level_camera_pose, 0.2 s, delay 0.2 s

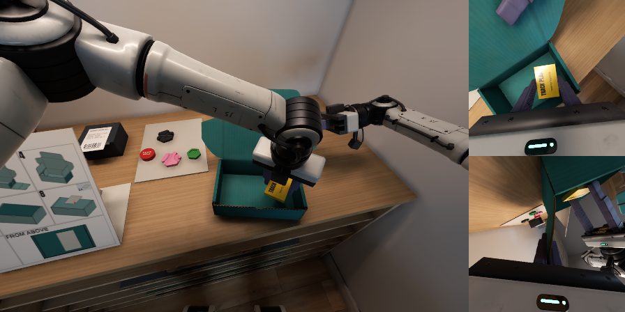R 146 344 395, -97 22 -7, -5 -51 -86, 3. L 121 414 263, 12 97 23, 88 0 -47, 54. Base. Head 0 49. Camera 497, 0 75 66, 100 0 0
R537586349403522493495449414003 L530604316512597523588500453054 B500500500 E500500

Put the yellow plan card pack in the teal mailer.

R537586349403522493495449414000 L531619316512597523588500453068
